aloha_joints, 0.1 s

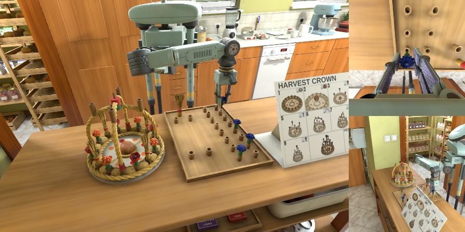R joints 11 107 -76 122 -68 93 94, 452 308 92, 0 0 -100, 34 -94 0, 31. Torso joints 617. Base. Camera 1268 187 522, -83 -12 -54, -12 99 -4
[0.198, 1.864, -1.319, 2.138, -1.186, 1.615, 1.640, 0.26, 0.617, 0.000, 0.000, 0.000]

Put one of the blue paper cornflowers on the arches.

[0.199, 1.884, -1.281, 2.108, -1.149, 1.645, 1.625, 0.23, 0.618, 0.000, 0.000, 0.000]
